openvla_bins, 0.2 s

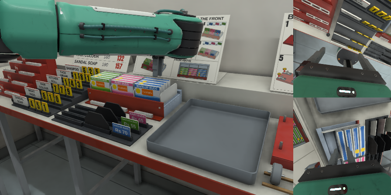R 46 -103 931, -5 97 22, -53 16 -83, 27. L -577 -232 980, 5 93 37, 94 8 -32, 110. Base. Camera 1226, -5 -93 -38

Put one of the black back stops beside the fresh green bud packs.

103 135 112 134 129 126 62 128 128 128 128 128 128 255 128 128 128
